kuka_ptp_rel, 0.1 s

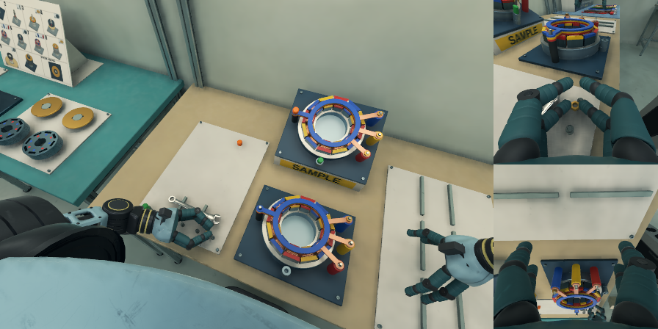R joints 81 85 -106 123 -92 60 35, 351 -290 987, 0 26 -97, -100 1 0, 112, tips 19 -66 132, 19 66 131, -19 66 131, -19 -66 131. L joints -48 56 -4 108 140 -45 -35, 255 198 923, 31 -89 -35, -94 -33 0, 8, tips 19 13 130, 19 -11 129, -19 -14 130, -19 12 130. Torso joints 843. Base. Camera 117 26 1531, 51 21 -83, 38 -93 0

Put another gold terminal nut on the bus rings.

L: PTP_REL {A1 -0.37, A2 0.18, A3 0.32, A4 0.45, A5 0.05, A6 0.20, A7 0.16}
